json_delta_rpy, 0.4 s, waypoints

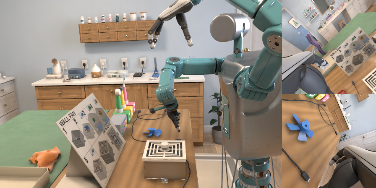R 365 -19 88, -35 -1 -94, 1 -100 0, 46, tips 15 3 126, 15 85 120, 6 43 75. L 375 376 516, 0 0 -100, -100 0 0, 96, tips 15 12 123, 21 -106 124, 4 -106 125. Base. Camera 348 1265 580, 14 -96 -25, -99 -14 -5

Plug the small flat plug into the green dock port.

{"right": {"position": {"x": -3.5, "y": 0.6, "z": -49.9}, "rotation": {"roll": 0.1, "pitch": -0.2, "yaw": 0.0}, "grip": 0.29, "thumb": {"thumb_x": 1.0, "thumb_y": 12.4, "thumb_z": -17.7}, "index": {"index_x": 1.9, "index_y": -16.0, "index_z": -12.6}, "middle": {"middle_x": 0.0, "middle_y": 0.0, "middle_z": -0.1}}, "left": {"position": {"x": 0.3, "y": 0.2, "z": -0.4}}}
